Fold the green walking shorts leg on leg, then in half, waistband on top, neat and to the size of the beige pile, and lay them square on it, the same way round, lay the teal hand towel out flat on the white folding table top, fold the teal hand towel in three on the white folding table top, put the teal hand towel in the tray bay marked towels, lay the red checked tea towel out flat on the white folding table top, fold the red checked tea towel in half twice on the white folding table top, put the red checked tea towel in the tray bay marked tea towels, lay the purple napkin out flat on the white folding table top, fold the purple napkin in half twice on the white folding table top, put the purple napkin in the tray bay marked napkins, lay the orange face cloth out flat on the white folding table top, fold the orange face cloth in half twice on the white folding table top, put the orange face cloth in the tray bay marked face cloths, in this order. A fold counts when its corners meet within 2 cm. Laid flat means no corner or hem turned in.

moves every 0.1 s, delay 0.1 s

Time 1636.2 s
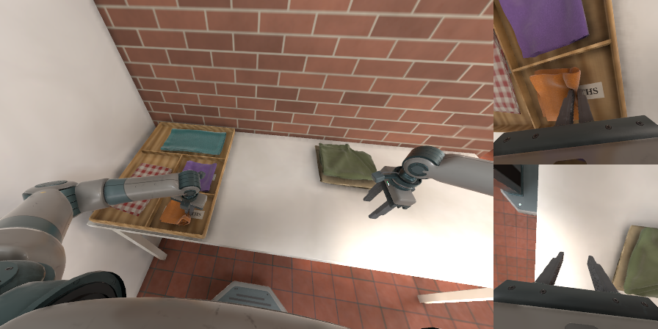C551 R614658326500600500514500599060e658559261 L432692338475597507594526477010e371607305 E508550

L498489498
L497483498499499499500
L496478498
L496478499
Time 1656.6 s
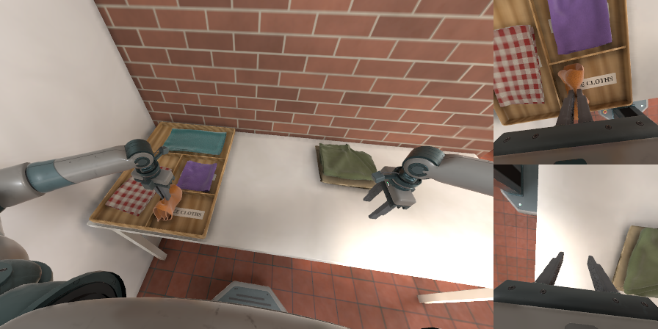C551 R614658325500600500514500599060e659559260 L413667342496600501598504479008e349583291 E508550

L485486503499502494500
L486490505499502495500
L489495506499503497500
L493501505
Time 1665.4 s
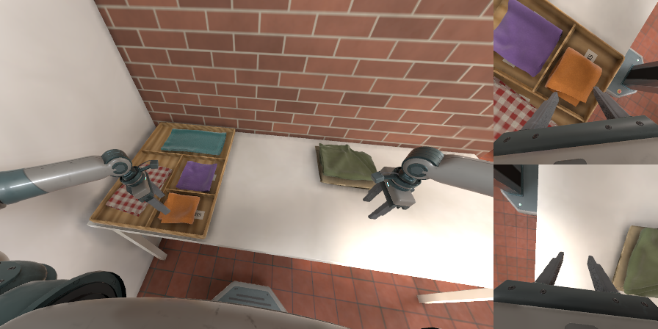C551 R614659326500600500514500599060e659560260 L409673338524597498548487413095e341576279 E508550

L484505500506523493507
L484506500506523493500
L485507500507523492506
L486509500507522492500
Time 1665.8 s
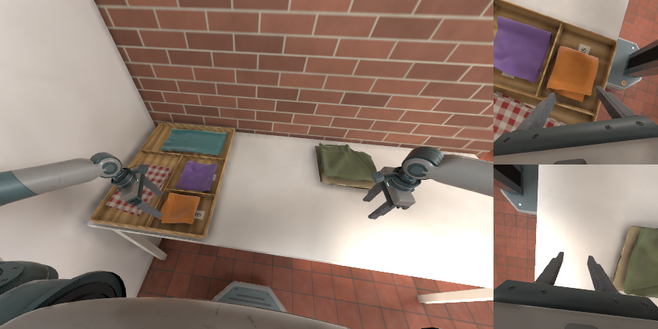C551 R614659326500600500514500599060e659560260 L404675338532595497524489403108e339574276 E508550

L487510500506522492504
L490509500505519493500
L492506500504515495500
L495504499503510497500
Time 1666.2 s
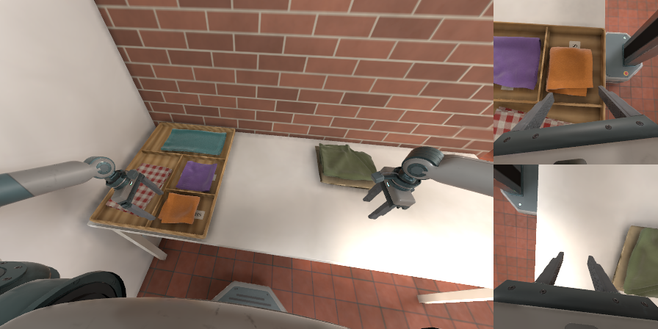C551 R614659326500600500514500599060e659560260 L401678338538592495503494400112e339575276 E508550

hold
hold
hold
hold
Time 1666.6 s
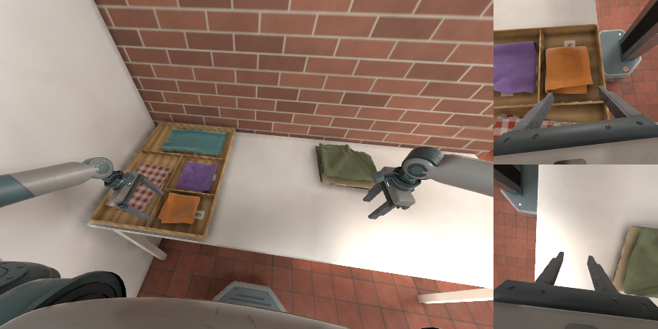C551 R614659326500600500514500599060e659560260 L400679338540591494494496400112e340575276 E508550

hold
L506499491501500504491
L513500483502499509475
L520501474504499514500
L523502470505499518484
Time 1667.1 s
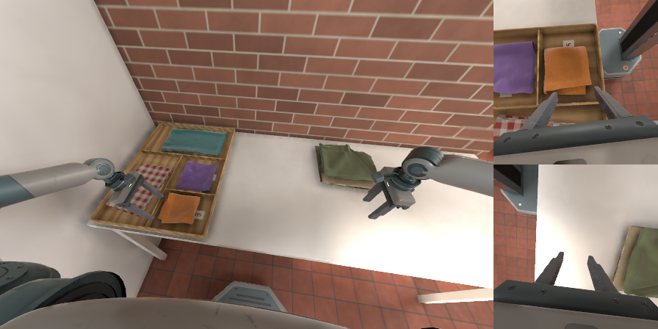C551 R614659325500600500514500599060e659560260 L401680336537593495494497400087e339575275 E508550

L522502471506499521500e504507508
L519503477506498522486
L514503484506498521500
L510504491506498518491
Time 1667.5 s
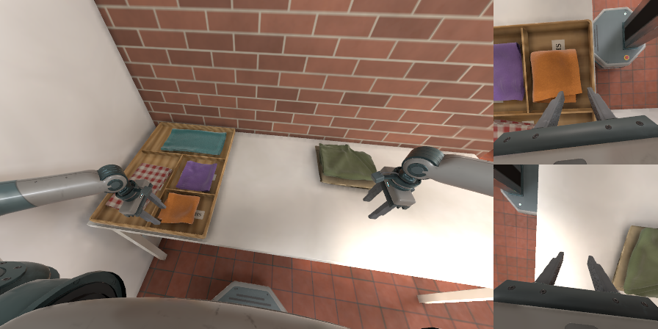C551 R614658326500600500514500599060e659560261 L407680327517599500495501400057e340576276 E508550

L507508496505499512500
L505513500504499507495
L504516502
L503516504
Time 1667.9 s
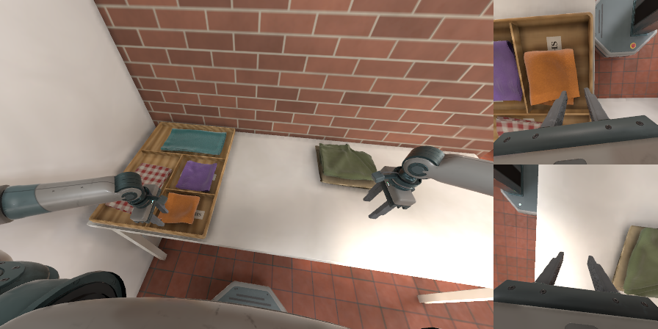C551 R614658326500600500514500599060e659559260 L410683326501600506497506400043e343583281 E508550

L502511503
L501506502
hold
hold
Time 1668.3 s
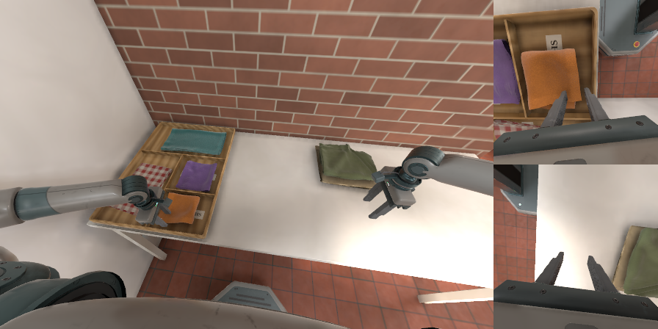C551 R614658326500600500514500599060e659559260 L411687327500600507497507400043e345585282 E508550

hold
L500501499
L499504500
L499506500
L498508500
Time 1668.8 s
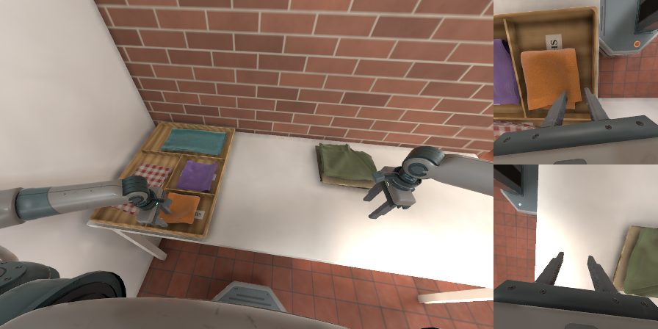C551 R614658326500600500514500599060e659559260 L411688327500600507497507400043e345586282 E508550

L498509500
L498510500
L499509500
L499508500
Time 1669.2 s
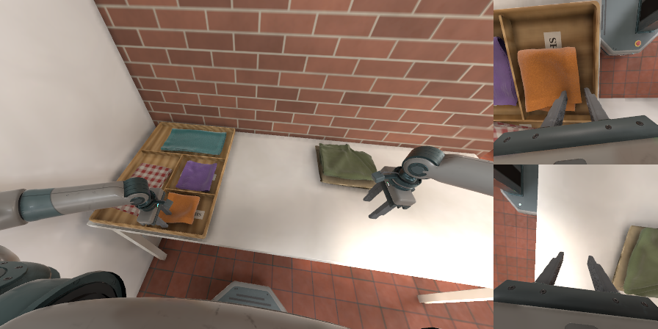C551 R614658326500600500514500599060e659559260 L410690327500600507497507400043e345586282 E508550

hold
hold
L499503500500500500500
hold
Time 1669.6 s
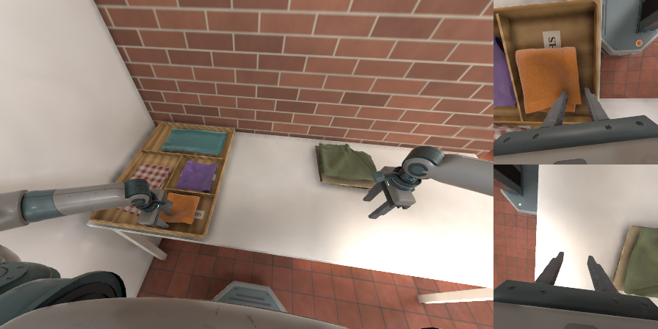C551 R614658326500600500514500599060e659560261 L410692328500600507497507400043e345587282 E508550

hold
L499503502500500500495
L499503503499500500490
L499503503498500500500
L499502502496500500496
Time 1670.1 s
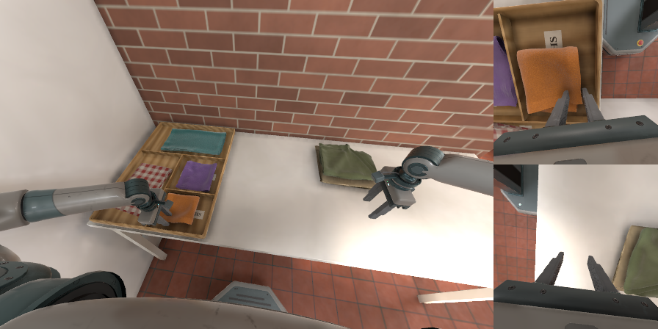C551 R614658326500600500514500599060e659560261 L410692328500600508496508400033e345587282 E508550

L499503503492500501500
L499502502489500501496
L499502503486500501500
L499501503485500501495
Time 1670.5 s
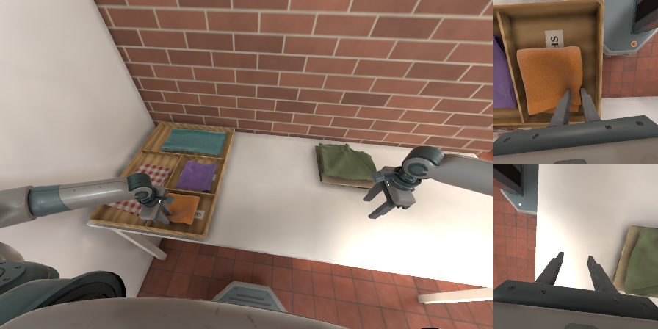C551 R614658326500600500514500599060e659560261 L410691330500600500496500400025e347588285 E508550

L500502504486500500500
L500501502489500500500
L500502502493500500500
hold
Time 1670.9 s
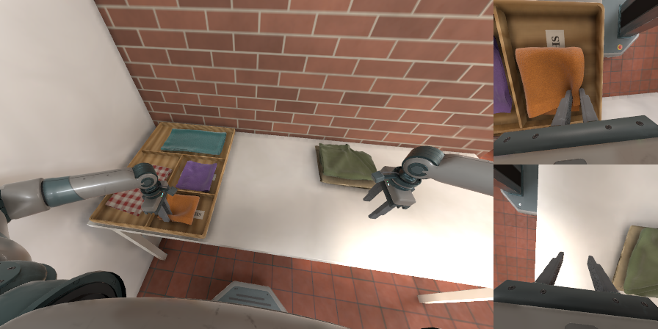C551 R614658326500600500514500599060e659560261 L410691330500599487496487401020e350590290 E508550

hold
hold
hold
L499504501500500500494
